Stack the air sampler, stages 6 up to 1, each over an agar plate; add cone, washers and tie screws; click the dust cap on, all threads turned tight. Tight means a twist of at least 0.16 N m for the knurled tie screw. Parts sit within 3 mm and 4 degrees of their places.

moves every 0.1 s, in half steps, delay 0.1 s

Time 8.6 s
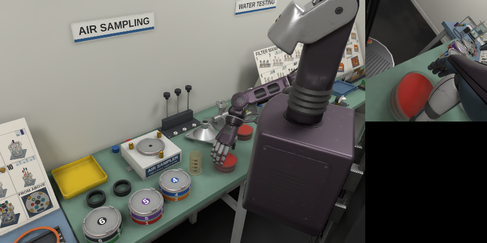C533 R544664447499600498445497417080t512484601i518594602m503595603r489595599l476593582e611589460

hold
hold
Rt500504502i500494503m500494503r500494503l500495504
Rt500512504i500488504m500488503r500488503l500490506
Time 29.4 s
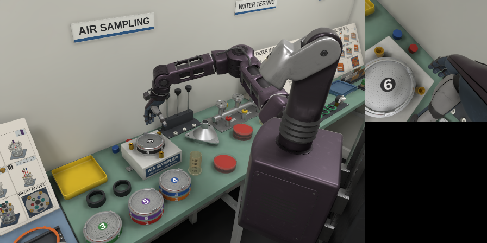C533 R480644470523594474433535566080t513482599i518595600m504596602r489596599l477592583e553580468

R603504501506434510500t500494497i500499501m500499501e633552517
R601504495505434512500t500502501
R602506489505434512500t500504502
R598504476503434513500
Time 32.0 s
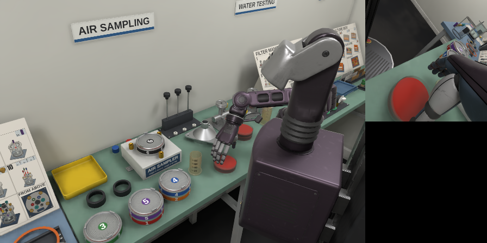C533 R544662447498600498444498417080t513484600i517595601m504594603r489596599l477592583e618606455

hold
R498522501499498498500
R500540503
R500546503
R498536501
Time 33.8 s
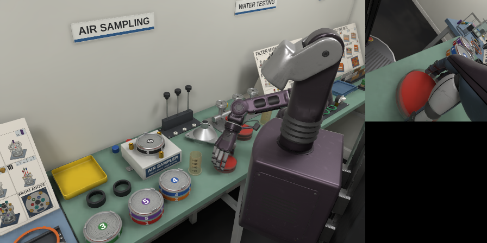C533 R544670447499600498445498416080t513490603i518584605m504585606r489581602l476580590e616605457

hold
Rt500516504i499491501
hold
hold
R499486498
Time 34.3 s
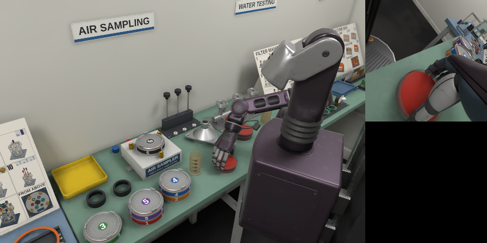C533 R544670447499600498445498416080t513488603i518583605m503584605r489581602l476576591e616605457

R499466498498502501500
R496438498498508501500
R492422499500512500500
R482420500500516500500
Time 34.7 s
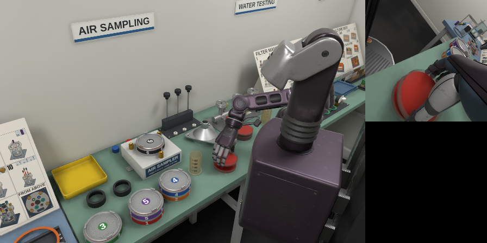C533 R544664447498600498443497418080t513488603i518583605m503584605r489581602l476576591e618605456

R467428502500516500500
R450444503499516498500
R434456506499516498500
R416470509500518500500
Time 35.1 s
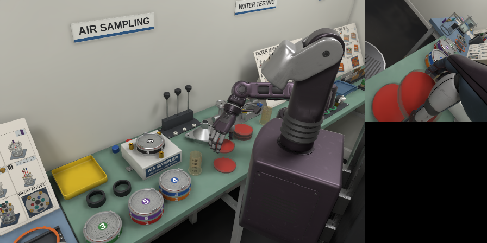C533 R539650448498600498435497424080t513488603i518583605m503584605r489581602l476576591e617604457

R400482509500520500500
R386488511500522500500
R379488512500524500500
R376488512501524502500e394470533
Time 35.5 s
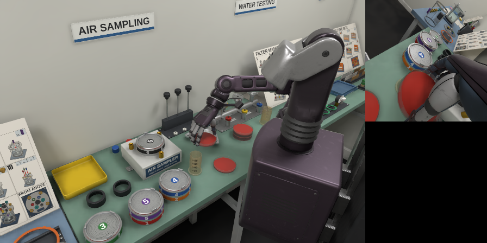C533 R520646450499600498426498433080t513488603i518583605m503584605r489581602l476576591e602599466

R376488512501524502500e393468526
R377490513501524502500e394466518
R377490513501524502500
R383494514501524502500
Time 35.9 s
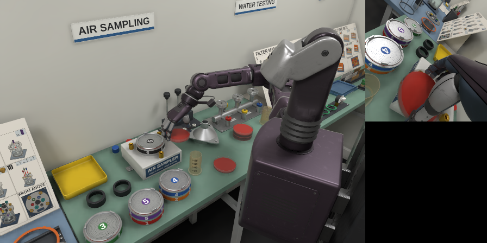C533 R496643453499600498416498446080t513488603i518583605m503584605r489581602l476576591e580593471

R393502510501522502500
R424516507501516502500
R456524504501510502500
R484518503t499516504m500495500r501498501
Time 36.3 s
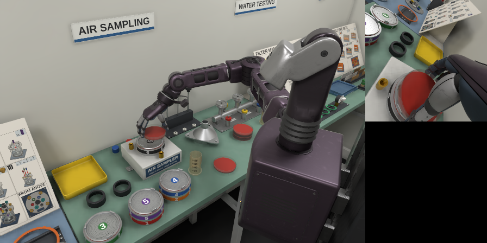C533 R475644455499600498409498458080t513488603i518583605m503584605r489581602l476576591e562590471

R497508500501502502500
hold
Rr501499500
hold
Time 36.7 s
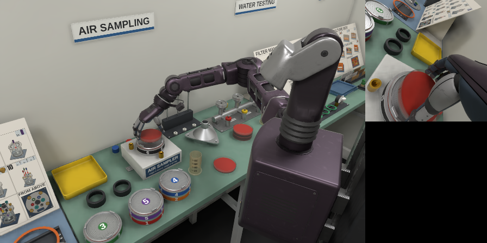C533 R473646456498600498408497460080t512488603i518583605m503584605r490581603l476576591e560591471

hold
R502498499
R503498497
hold
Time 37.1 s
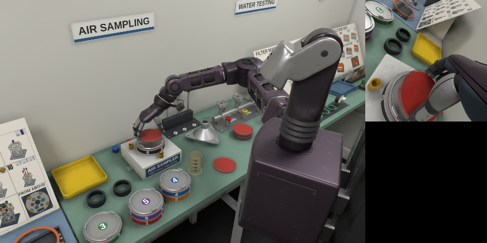C533 R473646456498600498408497460080t512488603i518583605m503584605r490581602l476576591e560591471

R503498497
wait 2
R500498497
R497504497503500500500
R495516494506500498500
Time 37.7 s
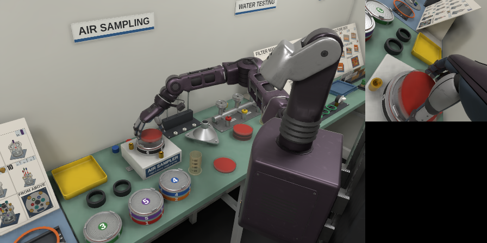C533 R474646456498600498408497460080t512488603i518583605m503584605r490581602l476576591e560591471

R495524494
R496526495t501516504i499491501m501494500r500499500
R499518496
R500510497
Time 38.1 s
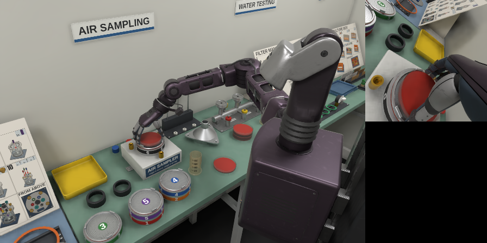C533 R473651455499600501408499460080t513488603i518583605m504584605r490581602l476576591e558592471

hold
hold
Rt499512503i499493501m500496500
R500502497t500504501i500498500m500498500
R500500497t500499499i500501500m500501500r500501500l500501500
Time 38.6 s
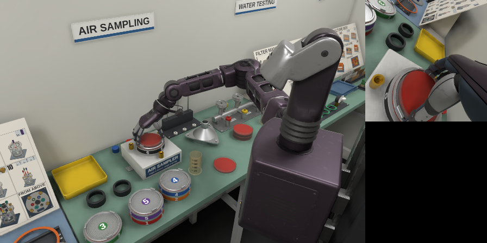C533 R473651455499600501408499460080t513488603i517583605m504584605r490581602l476576591e558593471

R500496497t500496498i500503500m500503500r500504500l500503499
R500488497t500494497i500505500m500506500r500506500l500505498e502484499
R500476497t500492496i500512496m500512497r500513497l500512493e502482499
R500468497t500498499i500509496m500509497l500515491
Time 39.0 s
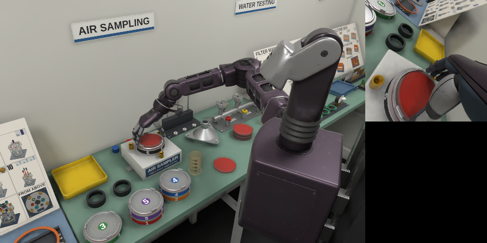C533 R473650455499600501408499460080t513483600i518589604m504589605r490586602l476580590e558592471

R502466499t501501500i500505497
R502476499t500503501i500503498m500501499l499509494
Rr500501499
Rt499500500l499503498
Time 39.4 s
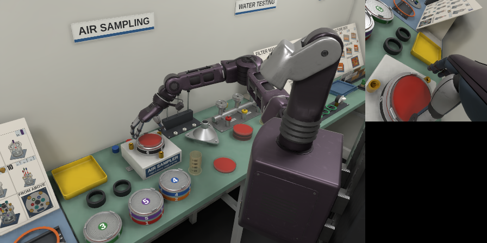C533 R473645455499600501408499460080t514483600i517593603m504596602r489595599l476592583e559589471

Rt499500500
Rl500499500
hold
Rt500501501i501502499m500499501r500493502l501498501
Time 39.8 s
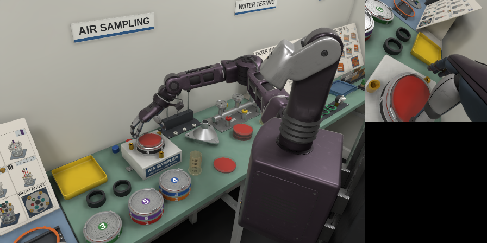C533 R473645455499600501408499460080t513483600i517593602m504596602r489596599l476593582e559589471

Rt500503502i502499501m501497502r500470501l501485507
Rt500505503i502497502m501495503r501445482l504453502
Rt500505502i502497501m502495502r502448461l506443479
Ri501497501r502470461l505460464
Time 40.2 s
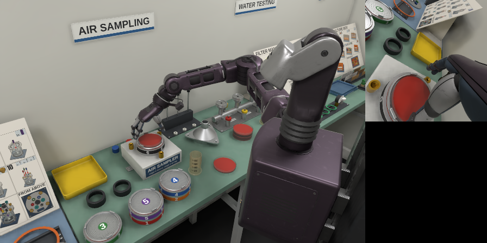C533 R473645455499600501408499460080t513487602i519591604m504592604r489550592l478560589e559589471

Rm501498501l502485468
hold
Rl500500495
R499498496502502499500t500510501i500496500m500494500r500501496l501500498
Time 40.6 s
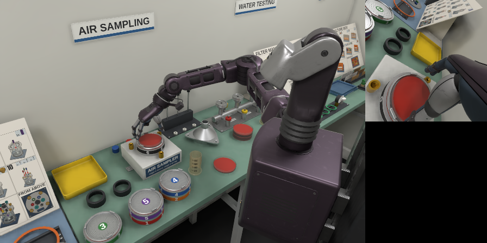C533 R473645455499600501408499460080t513489603i520586605m506590605r491533559l482532552e559589471

R497490487503504497500t500517501i500489500m500488500
R494484471503506495500m500488500
R489486438505508488500t500513500m500488500
R481498408506512482500t500513500i500493499m500488500
